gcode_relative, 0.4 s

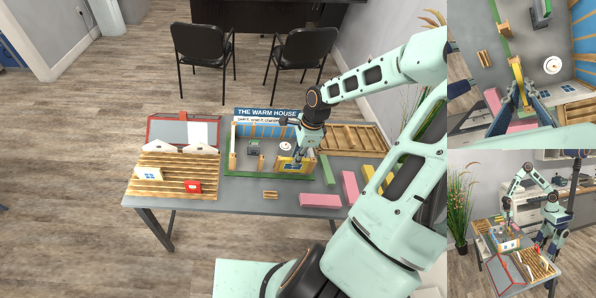R 480 -90 93, 0 0 -100, 100 1 0, 13. Base. Camera -5 141 729, 63 5 -78, 7 -100 0

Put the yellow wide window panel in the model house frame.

G91 G1 X0.3 Y0.9 Z0.4 A0.0 B0.0 C0.0 S28.0
